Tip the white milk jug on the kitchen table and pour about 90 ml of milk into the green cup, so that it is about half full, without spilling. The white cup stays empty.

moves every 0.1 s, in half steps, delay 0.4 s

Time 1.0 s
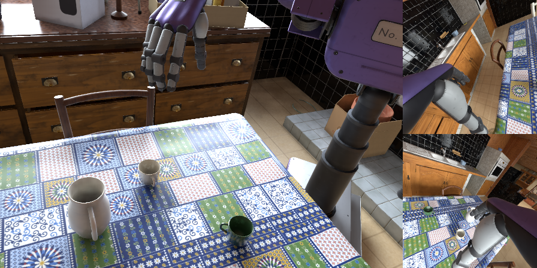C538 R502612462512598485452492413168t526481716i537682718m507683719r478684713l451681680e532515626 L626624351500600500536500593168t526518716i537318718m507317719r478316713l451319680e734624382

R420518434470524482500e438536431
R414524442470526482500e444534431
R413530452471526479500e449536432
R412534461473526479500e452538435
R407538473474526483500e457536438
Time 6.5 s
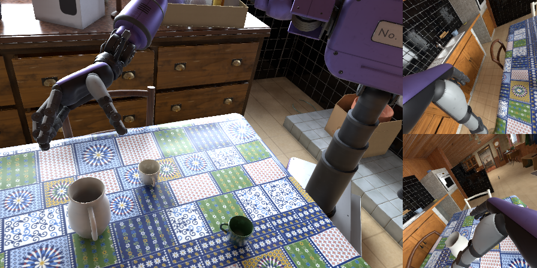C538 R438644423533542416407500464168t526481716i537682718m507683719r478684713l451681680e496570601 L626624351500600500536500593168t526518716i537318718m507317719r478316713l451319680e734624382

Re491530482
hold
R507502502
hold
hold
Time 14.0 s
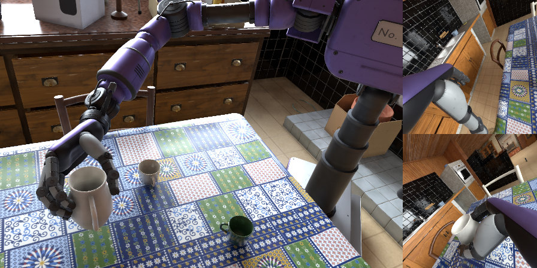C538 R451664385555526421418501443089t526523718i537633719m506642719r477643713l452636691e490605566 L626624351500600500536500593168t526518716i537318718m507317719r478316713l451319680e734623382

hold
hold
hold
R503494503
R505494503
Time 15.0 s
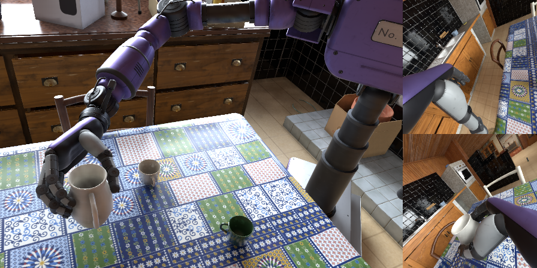C538 R452662385556526421418500442089t526523718i537633719m506642719r477643713l452636691e490604567 L626624351500600500536500593168t526518716i537318718m507317719r478316713l451319680e734624382

R530484502501496502500
R532484503501496504500
R535486504500496506500
R537488504501496510500
R541488505503494510500
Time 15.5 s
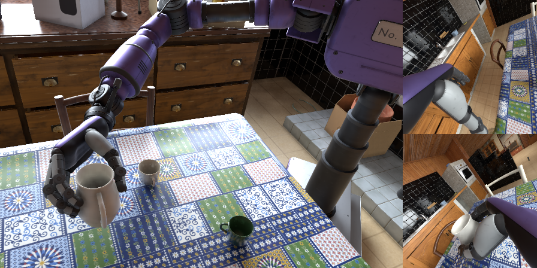C538 R457660385556526422419500441089t526523718i537633719m506642719r477643713l452636691e490603568 L626624351500600500536500593168t526518716i537318718m507317719r478316713l451319680e734623382

R545484504503494510500
R547488505504494513500
R550492506503494516500
R552492508503494516500t503534495i499484497r501495499
R557494508504494515500
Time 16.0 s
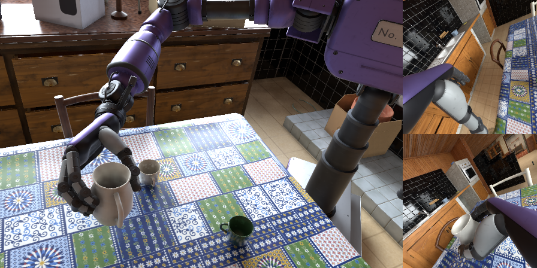C538 R467658385556533424421495439088t526523718i537633719m506642719r477643713l452636691e489600572 L626624351500600500536500593168t526518716i537318718m507317719r478316713l451319680e734623382

R559492508503494516500
R562498511503492518500
R564502513504492520500
R563502509504492520500
R565506508504492520500
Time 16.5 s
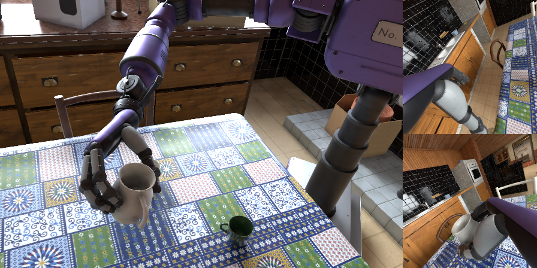C538 R480657385552545428424486436088t526523718i536633719m506642719r477643713l452636691e489597576 L626624351500600500536500593168t526518716i537318718m507317719r478316713l451319680e734623382

R564502506501492518500
R565512510506492519500
R559502503504492520500
R559510508506492519500
R556506507503492518500
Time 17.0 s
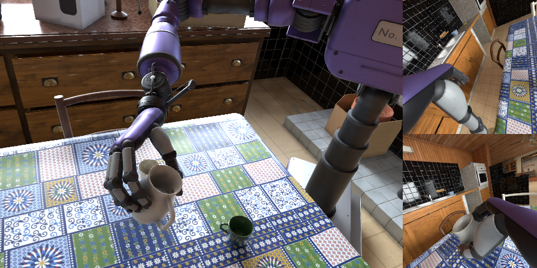C538 R496658386544559432430474433087t527524718i536633719m506642719r478642712l452636691e490594578 L626624351500600500536500593168t526518716i537318718m507317719r478316713l451319680e734623382

R554506507504492520500
R551506504504492520500
R549508504504492520500
R544508502503494516500
R542508502504494515500
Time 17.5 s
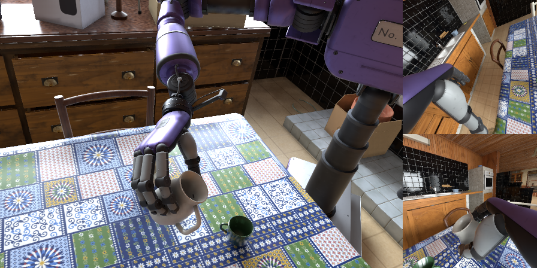C538 R511661387534569436439465429087t527524718i536632719m506641719r478642712l452636691e489593577 L626624351500600500536500593168t526518716i537318718m507317719r478316713l451319680e734624382

R538506503504494515500
R534502503502494514500
R528500504501496512500
R526500505501496510500
R522500504503496510500t500533495m501489498r501496500
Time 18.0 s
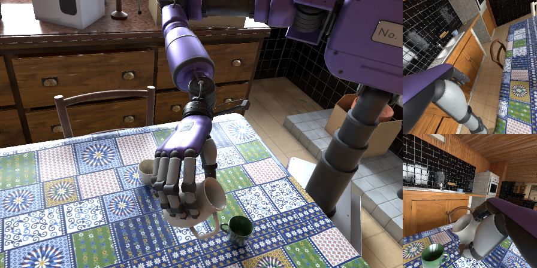C538 R523665387523577440449457426087t527524718i536632719m506641719r478642713l452636691e489596573 L626624351500600500536500593168t526518716i537318718m507317719r478316713l451319680e734624382

R518500503502496508500
R513498500501498504500
R507498504501498504500
R506496505
hold
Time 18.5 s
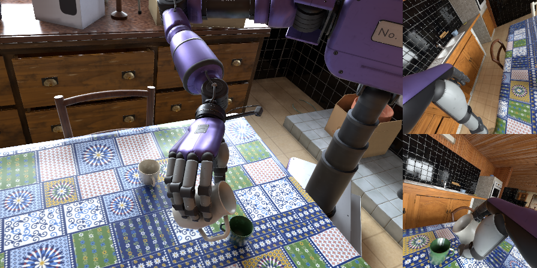C538 R529667387516580442456453424087t528524718i536632719m506641719r478641713l452636691e489598570 L626624351500600500536500593168t526518716i537318718m507317719r478316713l451319680e734624382

hold
hold
hold
R501494504501502502500
hold
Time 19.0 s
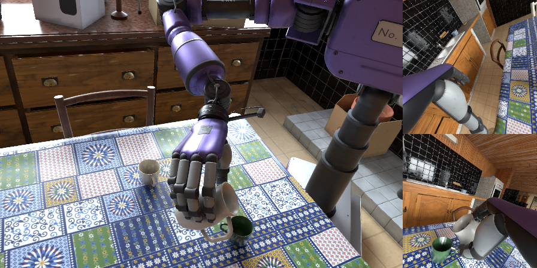C538 R531667387515580442457453423087t528524718i536632719m507641719r478641713l452636691e489599569 L626624351500600500536500593168t526518716i537318718m507317719r478316713l451319680e734624382

R503494503499500504500
R501496502500500506500
R503496503500500508500t499533495i500485498m501490498r500496499
R505496503501500510500
R507498502501500512500e499510467
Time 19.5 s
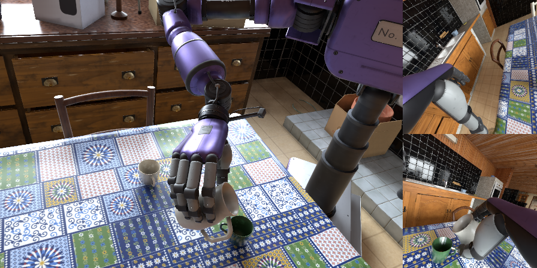C538 R531667387515580442457453423087t528524718i536632719m507641719r478641713l452636691e489599568 L626624351500600500536500593168t526518716i537318718m507317719r478316713l451319680e734624382

R507500502502500514500
R507500502502500514500
R507500502502498514500
R509500502502498514500
R509500502503500516500
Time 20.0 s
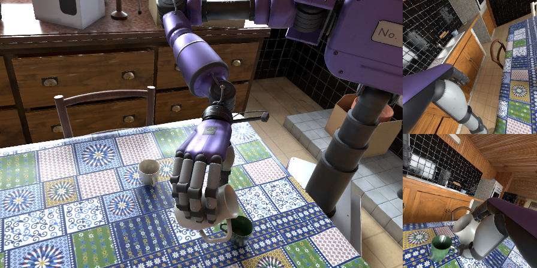C538 R531668387508581442460450423087t527524718i537632719m507641719r478641712l452636691e489599567 L626624351500600500536500593168t526518716i537318718m507317719r478316713l451319680e734624382

R508500500503500516500
R508498500502498514500
R509500502501498512500
R507500502501500512500
R507500502503500510500
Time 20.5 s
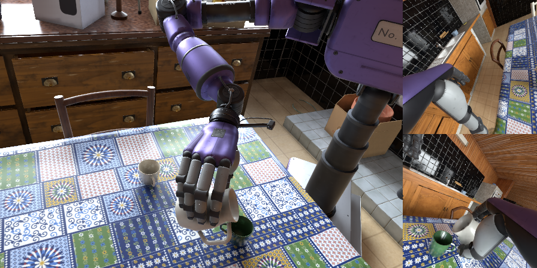C538 R532670387497583444467446422087t527524718i537632719m507641719r478641712l452636691e489602563 L626624351500600500536500593168t526518716i537318718m507317719r478316713l451319680e734624382

R505496503502500508500
R505494503t498533495m501489498
R503494503501498504500
hold
hold
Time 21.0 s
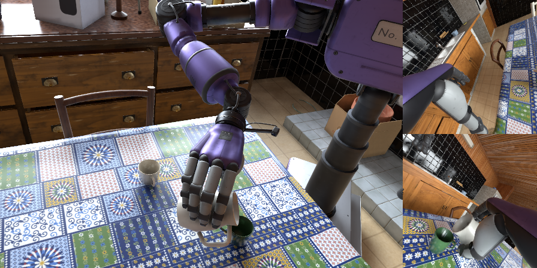C538 R533671386489583445473444421087t528524718i537632719m507641719r478641712l452636691e489604559 L626624351500600500536500593168t526518716i537318718m507317719r478316713l451319680e734624382

hold
hold
R501494504499502502500
hold
R501494504
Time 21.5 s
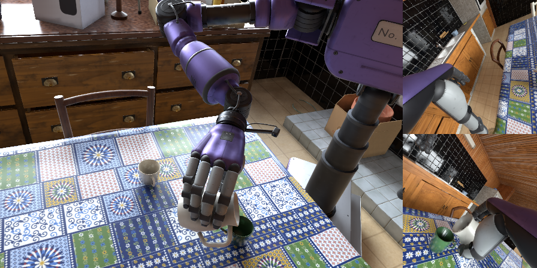C538 R533671386488583445475444421087t527524718i537632719m507641719r478641712l452636691e489604559 L626624351500600500536500593168t526518716i537318718m507317719r478316713l451319680e734624382

R501492502
hold
hold
hold
hold
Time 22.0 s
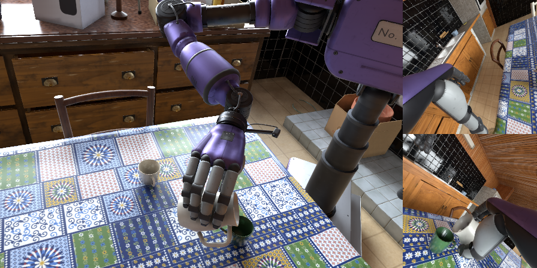C538 R533671386487583445474444422087t527524718i537632719m507641719r478641712l452636691e489604558 L626624351500600500536500593168t526518716i537318718m507317719r478316713l451319680e734624382

hold
hold
hold
Rt497533495m501489497
hold
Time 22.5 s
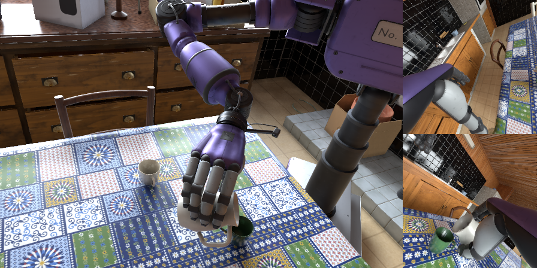C538 R533671386487583445474444421087t527524718i537632719m507641719r478641712l452636691e489604558 L626624351500600500536500593168t526518716i537318718m507317719r478316713l451319680e734624382

hold
R501492504501500504500
R503492503502500506500
R505494503500500506500
R503494503500500506500
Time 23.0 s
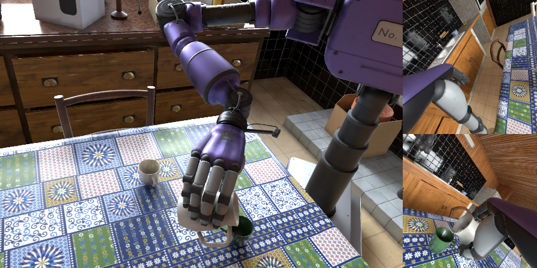C538 R533671386487583445474444421087t527524718i537632719m507641719r478641712l452636691e489604558 L626624351500600500536500593168t526518716i537318718m507317719r478316713l451319680e734624382

R501494504502500506500
R501492504
R503492503501500504500e500502477
R503492503500500506500e500504477
Re502508477
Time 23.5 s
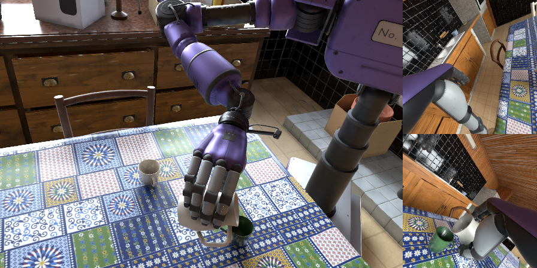C538 R533671386484582445476443421087t527524718i537632719m507641719r478641712l452636691e489605557 L626624351500600500536500593168t526518716i537318718m507317719r478316713l451319680e734624382

R504494505501500504500
R503492503501500504500
R503492503501500504500
R503494503502500506500
R503494503
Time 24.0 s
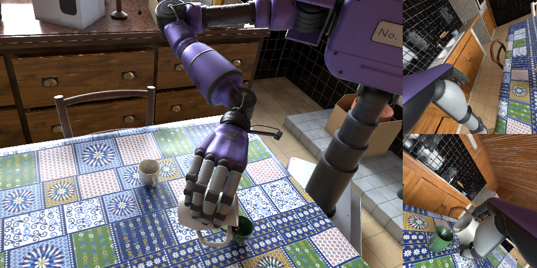C538 R533671386482582446478443421087t527524718i537632719m507641719r478641712l452636691e489604556 L626624351500600500536500593168t526518716i537318718m507317719r478316713l451319680e734624382

R505492503499498504500
hold
R503494503501500504500
hold
hold
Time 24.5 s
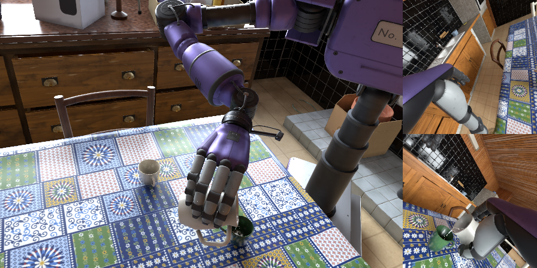C538 R534671386479582446479443421087t527524718i537632719m507641719r478641712l452636691e489605555 L626624351500600500536500593168t526518716i537318718m507317719r478316713l451319680e734624382

R503492503499500504500
hold
hold
hold
R501494504501500502500
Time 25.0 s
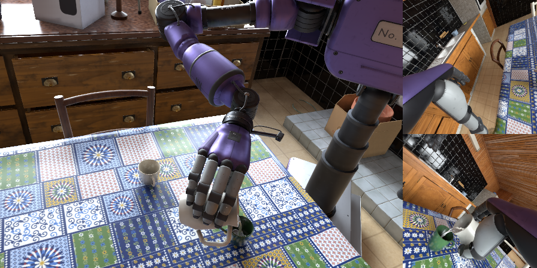C538 R534670386478582447481443420087t527524718i537632719m507641719r478641712l452636691e489605555 L626624351500600500536500593168t526518716i537318718m507317719r478316713l451319680e734624382

hold
hold
hold
hold
hold
